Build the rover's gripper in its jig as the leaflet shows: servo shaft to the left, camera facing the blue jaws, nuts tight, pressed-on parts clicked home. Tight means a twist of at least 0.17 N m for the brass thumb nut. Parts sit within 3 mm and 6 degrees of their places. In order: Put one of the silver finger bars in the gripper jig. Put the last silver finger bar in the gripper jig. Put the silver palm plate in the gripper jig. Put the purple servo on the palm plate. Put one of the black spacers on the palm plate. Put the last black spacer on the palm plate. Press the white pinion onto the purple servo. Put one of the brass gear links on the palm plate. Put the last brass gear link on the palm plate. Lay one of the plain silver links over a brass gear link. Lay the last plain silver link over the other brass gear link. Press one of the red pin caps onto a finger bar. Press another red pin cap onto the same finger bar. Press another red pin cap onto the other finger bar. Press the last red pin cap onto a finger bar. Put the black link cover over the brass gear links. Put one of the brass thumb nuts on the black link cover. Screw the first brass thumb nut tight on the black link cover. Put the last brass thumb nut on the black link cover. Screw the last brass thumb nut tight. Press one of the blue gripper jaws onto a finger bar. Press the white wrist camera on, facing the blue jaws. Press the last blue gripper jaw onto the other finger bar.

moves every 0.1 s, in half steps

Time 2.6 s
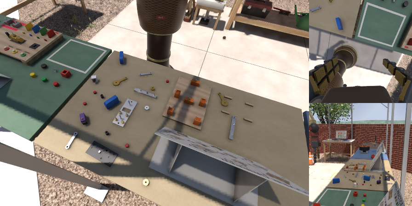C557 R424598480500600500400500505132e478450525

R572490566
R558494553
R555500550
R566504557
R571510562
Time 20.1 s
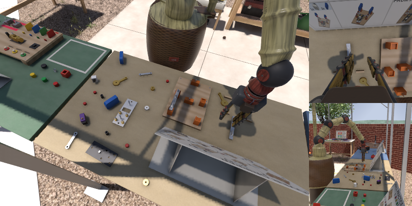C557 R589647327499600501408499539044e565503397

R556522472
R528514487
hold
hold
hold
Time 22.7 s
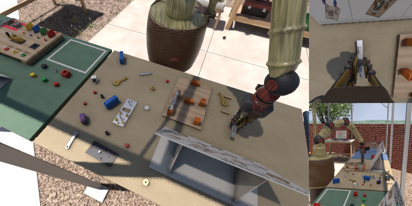C557 R598656327500600500408500539015e570509395

R455460522
R427470535
R407476543
R403476546500498500500
R403476546
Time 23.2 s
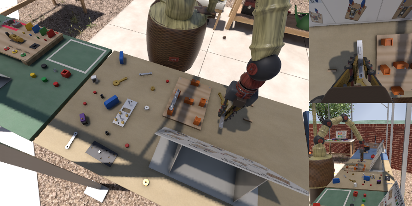C557 R582648334500600499408500539015e560498401

R405476546501498502500
R414482539
R428490532
R456504522
R480512510
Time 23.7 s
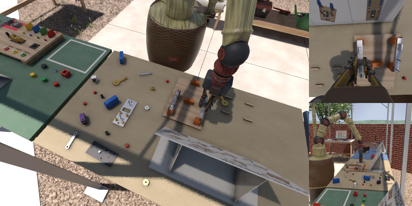C557 R561645344500600499407501537015e550491407

R494514502
R498510501
R499504502
hold
R499498502
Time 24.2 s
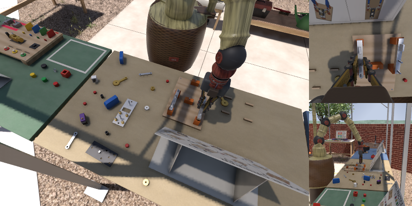C557 R561648344500600500407500537015e550493405

R499498502
hold
hold
R497500503
R497502503
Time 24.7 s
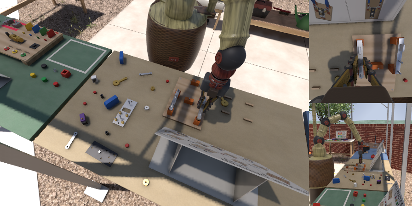C557 R560648344500600500407500537015e550493405

R497506503
R498506501
R499508502
R499506502
R499506502
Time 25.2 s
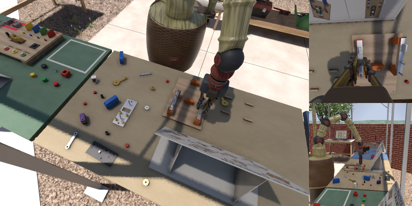C557 R561651344500600499407500537015e550495404

hold
hold
hold
R499498502500500500510
R499500502500500500507
hold
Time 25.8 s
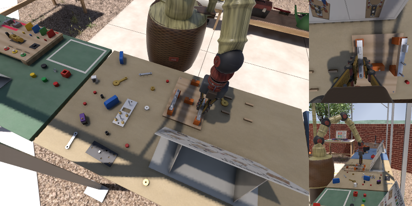C557 R561651344500600500407500537015e550495403

hold
hold
hold
hold
hold
R497468503
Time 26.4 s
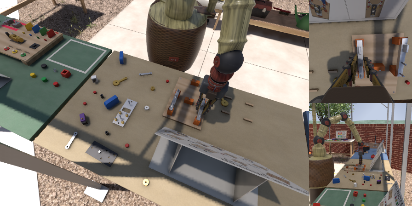C557 R561651344500600500407500537022e550496403

R494444502
R485440498
R467460502500500500540
R434474497500500500540
R400482495500500500540
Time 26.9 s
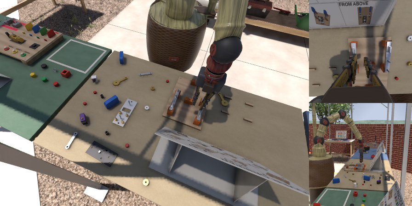C557 R551641343500600500407500537023e546489408

R373488495500500500540
R361492496500500500540
R357496498500500500540
R357498498501500502540
R356500496501500502538
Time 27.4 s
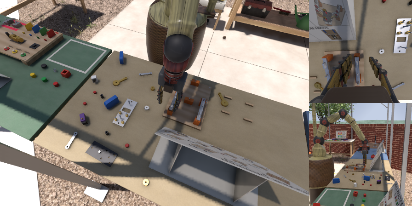C557 R517640342501600500407501537062e528489408

R358504493
R356508496
R358508495
R361510496
R372514497
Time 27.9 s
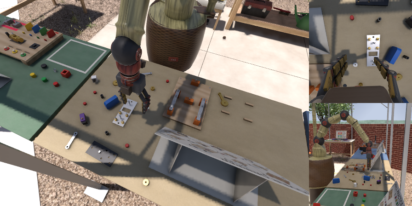C557 R481643340502600500407501537087e509495406

R399520497
R430520498
R466512500
hold
hold
